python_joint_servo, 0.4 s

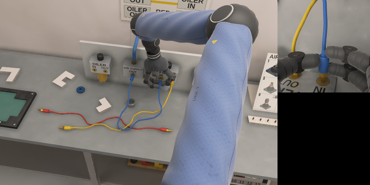R joints 107 14 -132 76 -71 18 59, 910 -200 1014, -2 -25 -97, 2 97 -25, 8, tips 0 -16 157, 15 11 160, -15 17 160. Torso joints 813. Base. Camera 77 -196 1883, 66 8 -75, 16 -99 3
arm.servo_j([1.866, 0.249, -2.308, 1.318, -1.236, 0.319, 1.022])
arm.gripper.move(0.008)
arm.move_thumb(0.000, -0.016, 0.157)
arm.move_index(0.015, 0.011, 0.160)
arm.move_middle(-0.015, 0.017, 0.160)
torso.move(0.813)
base.move(0.000, 0.000, 0.000)

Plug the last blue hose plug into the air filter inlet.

arm.servo_j([1.851, 0.226, -2.315, 1.250, -1.239, 0.340, 0.985])
arm.gripper.move(0.000)
arm.move_thumb(0.000, 0.003, 0.145)
arm.move_index(0.015, -0.008, 0.148)
arm.move_middle(-0.015, 0.000, 0.150)
